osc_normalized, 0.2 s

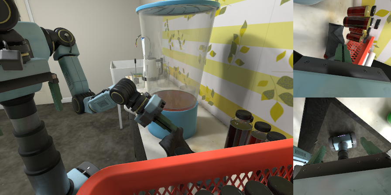R 411 -79 1060, 0 0 -100, 0 -100 0, 110. L 622 220 923, 75 27 -60, 62 1 78, 3. Camera 792 -176 1224, -52 76 -40, 83 55 -3

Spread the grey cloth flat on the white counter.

[0.000, 0.000, 0.000, 0.000, 0.000, 0.000, -1.00, -0.183, -0.007, -0.188, 0.008, 0.049, -0.005, 0.99]
